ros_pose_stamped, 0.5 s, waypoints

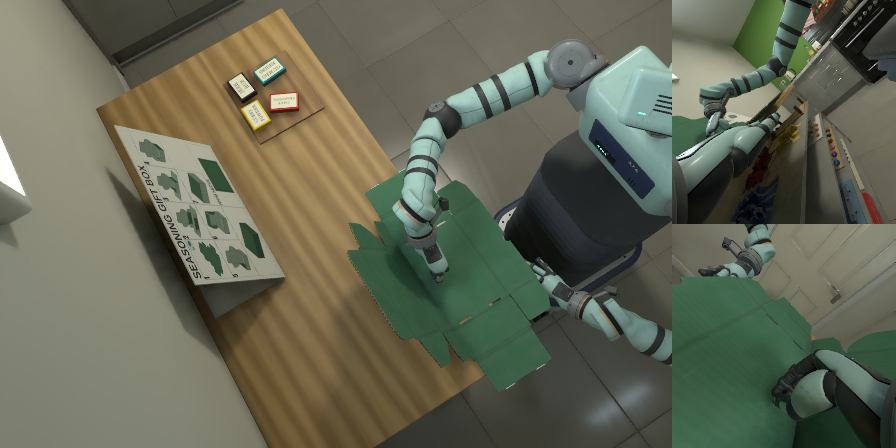R 593 -28 893, 0 0 -100, 10 100 0, 0, tips 12 38 102, 17 43 103, 3 45 103. L 393 117 812, 15 -39 -91, -33 84 -42, 25, tips 47 -87 62, 22 -121 81, 3 -128 86. Base. Camera 869 200 2190, -10 -33 -94, -86 51 -9
right_pose: {position: {x: 0.5927, y: -0.0276, z: 0.8928}, orientation: {x: -0.048, y: -0.999, z: -0.001, w: 0.001}}
right_gripper: {position: 0.0000}
right_thumb: {thumb_x: 0.0115, thumb_y: 0.0383, thumb_z: 0.1016}
right_index: {index_x: 0.0174, index_y: 0.0428, index_z: 0.1030}
right_middle: {middle_x: 0.0034, middle_y: 0.0448, middle_z: 0.1031}
left_pose: {position: {x: 0.3929, y: 0.1173, z: 0.8125}, orientation: {x: -0.182, y: 0.959, z: -0.212, w: 0.040}}
left_gripper: {position: 0.0245}
left_thumb: {thumb_x: 0.0467, thumb_y: -0.0873, thumb_z: 0.0623}
left_index: {index_x: 0.0223, index_y: -0.1207, index_z: 0.0810}
left_middle: {middle_x: 0.0032, middle_y: -0.1283, middle_z: 0.0860}
base: {forward: 0.0000, left: 0.0000, turn_left: 0.000}

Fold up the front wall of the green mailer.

right_pose: {position: {x: 0.5915, y: -0.0282, z: 0.8854}, orientation: {x: -0.048, y: -0.999, z: 0.002, w: 0.002}}
right_gripper: {position: 0.0083}
right_thumb: {thumb_x: 0.0131, thumb_y: 0.0284, thumb_z: 0.1049}
right_index: {index_x: 0.0182, index_y: 0.0499, index_z: 0.1061}
right_middle: {middle_x: 0.0036, middle_y: 0.0483, middle_z: 0.1055}
left_pose: {position: {x: 0.4046, y: 0.1202, z: 0.8652}, orientation: {x: -0.172, y: 0.963, z: -0.206, w: 0.037}}
left_gripper: {position: 0.0244}
left_thumb: {thumb_x: 0.0464, thumb_y: -0.0869, thumb_z: 0.0624}
left_index: {index_x: 0.0223, index_y: -0.1208, index_z: 0.0815}
left_middle: {middle_x: 0.0032, middle_y: -0.1284, middle_z: 0.0860}
base: {forward: -0.0002, left: 0.0003, turn_left: 0.000}
